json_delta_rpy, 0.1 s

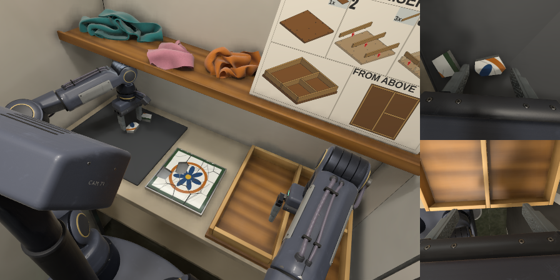R 279 -361 173, 0 0 -100, 0 -100 0, 110. L 502 295 41, 0 0 -100, -98 20 0, 71. Base. Camera -87 -225 717, 68 21 -70, 41 -91 12

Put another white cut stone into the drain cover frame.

{"left": {"position": {"x": -0.2, "y": -0.2, "z": -0.9}}}
